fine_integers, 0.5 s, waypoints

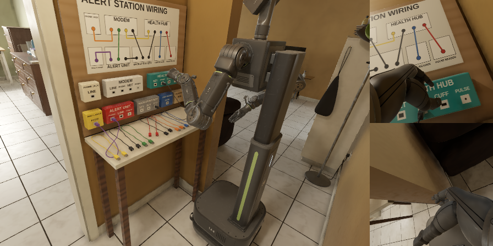R 208 -224 818, -3 94 -33, 70 -21 -68, 81, tips 13 -10 103, 18 89 104, 3 89 105, -11 90 102, -24 88 86. L 521 128 1103, 73 -44 -53, -65 -19 -74, 17, tips 12 -19 105, 13 -60 105, 5 -36 62, -8 -34 55, -18 -33 50. Base. Camera -367 1015 1386, 58 -68 -44, -74 -67 7
20848,-22350,81843,-17808,-7552,-4965,8060,1255,-1031,10331,1774,8901,10427,332,8950,10526,-1054,8992,10217,-2366,8786,8575,52150,12769,110303,-17855,18201,-13781,1684,1207,-1876,10455,1270,-5998,10525,542,-3642,6185,-827,-3371,5548,-1794,-3288,4994,0,0,0

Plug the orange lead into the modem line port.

20847,-22341,81840,-17812,-7558,-4969,8060,1253,-1026,10332,1776,8898,10428,330,8947,10526,-1056,8989,10218,-2367,8783,8577,47345,946,103670,-10805,24865,-12096,1708,1219,-1881,10456,1267,-6020,10562,536,-3642,6176,-828,-3369,5576,-1790,-3296,4975,4,0,-2
